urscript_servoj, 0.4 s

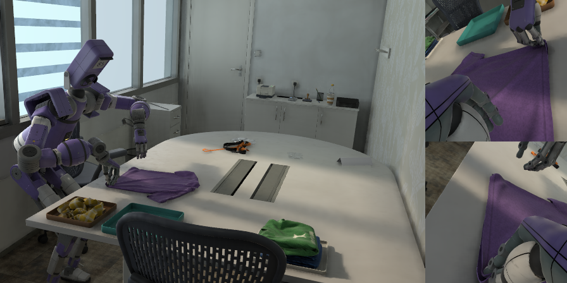R joints 58 59 -43 131 69 -67 -18, 365 -136 28, -3 -8 -100, 29 95 -9, 0, tips 13 45 125, 23 51 126, 3 47 125, -13 47 122. L joints 97 68 -76 138 67 -57 17, 390 130 98, -3 4 -100, -59 81 5, 28, tips 15 -26 124, 21 -69 126, 4 -69 126, -12 -69 122. Torso joints 334. Base. Camera 1384 -1879 782, -27 93 -26, 95 29 6
servoj([1.0051, 1.0354, -0.7533, 2.2868, 1.2098, -1.1670, -0.3112]) # right
rq_move(255) # right
set_thumb([0.013, 0.045, 0.125]) # right
set_index([0.023, 0.051, 0.126]) # right
set_middle([0.003, 0.047, 0.125]) # right
set_ring([-0.013, 0.047, 0.122]) # right
servoj([1.6989, 1.1900, -1.3280, 2.4002, 1.1731, -1.0016, 0.2963]) # left
rq_move(181) # left
set_thumb([0.015, -0.026, 0.124]) # left
set_index([0.021, -0.069, 0.126]) # left
set_middle([0.004, -0.069, 0.126]) # left
set_ring([-0.012, -0.069, 0.122]) # left
set_torso([0.334])
set_base([0.000, 0.000, 0.0000])

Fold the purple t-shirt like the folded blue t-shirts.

servoj([1.0118, 1.0322, -0.7577, 2.2792, 1.2238, -1.1714, -0.3445]) # right
set_thumb([0.019, 0.074, 0.111]) # right
set_index([0.018, 0.030, 0.116]) # right
set_middle([0.005, 0.038, 0.120]) # right
servoj([1.7654, 0.8999, -1.3034, 2.1845, 1.1609, -1.0800, 0.3403]) # left
rq_move(179) # left
set_thumb([0.015, -0.025, 0.124]) # left
set_middle([0.004, -0.069, 0.125]) # left
